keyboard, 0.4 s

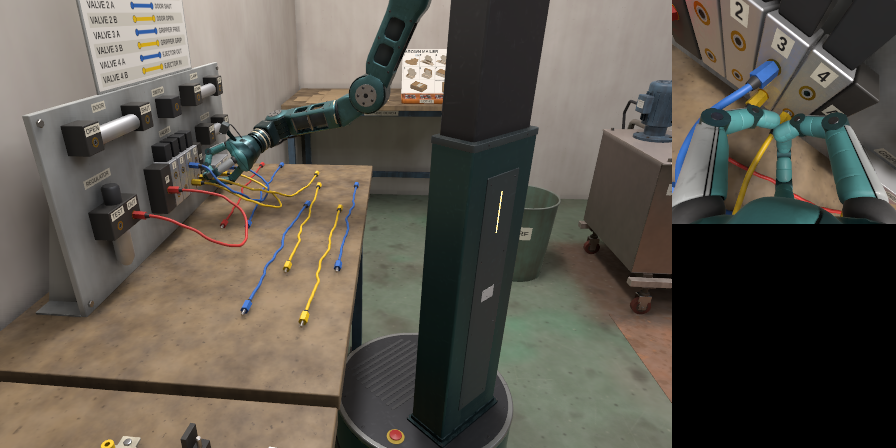R -345 377 1135, -86 48 -17, -15 8 99, 6, tips 0 -14 138, -3 -2 126, -14 8 138. Base. Camera 1290, -1 42 91, 100 2 0

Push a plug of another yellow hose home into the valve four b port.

> d1 f1 x6
